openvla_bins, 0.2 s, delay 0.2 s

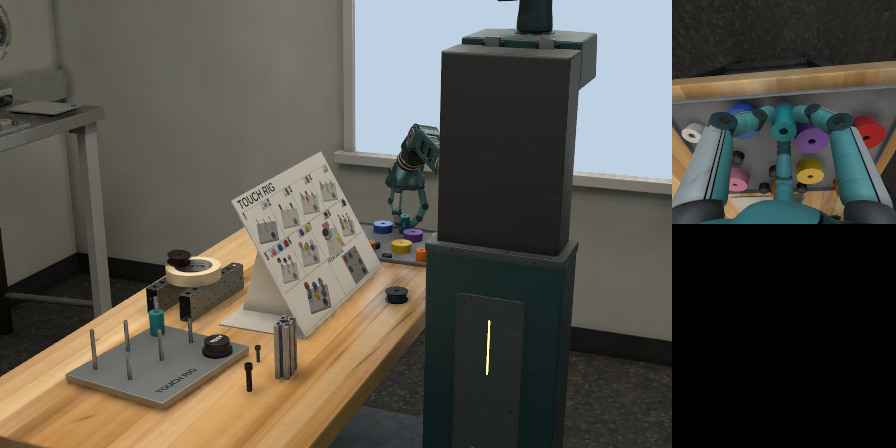R 174 -5 2425, 1 95 32, 54 26 -80, 22, tips 0 -20 152, 17 10 152, -16 10 152. Base. Camera 780, -1 -95 -31

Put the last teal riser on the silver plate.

134 108 123 128 131 129 13 128 128 128 128 128 128 128 128 128 128 128 128
